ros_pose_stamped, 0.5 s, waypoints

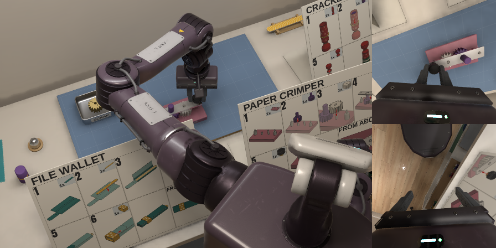R 373 42 912, 0 0 -100, 0 100 0, 110. L 420 509 879, 0 0 -100, -59 81 0, 27. Base. Camera -363 -91 2345, 40 33 -85, 61 -79 -2
right_pose: {position: {x: 0.3732, y: 0.0422, z: 0.9120}, orientation: {x: 0.000, y: -1.000, z: 0.001, w: 0.001}}
right_gripper: {position: 0.1100}
left_pose: {position: {x: 0.4200, y: 0.5091, z: 0.8785}, orientation: {x: 0.311, y: -0.950, z: 0.001, w: 0.001}}
left_gripper: {position: 0.0267}
base: {forward: 0.0000, left: 0.0000, turn_left: 0.000}

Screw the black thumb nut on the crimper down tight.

right_pose: {position: {x: 0.3731, y: 0.0420, z: 0.9120}, orientation: {x: 0.000, y: -1.000, z: 0.000, w: 0.001}}
left_pose: {position: {x: 0.4197, y: 0.5082, z: 0.8783}, orientation: {x: -0.189, y: -0.982, z: 0.001, w: 0.002}}
left_gripper: {position: 0.0167}
base: {forward: 0.0001, left: 0.0001, turn_left: 0.000}
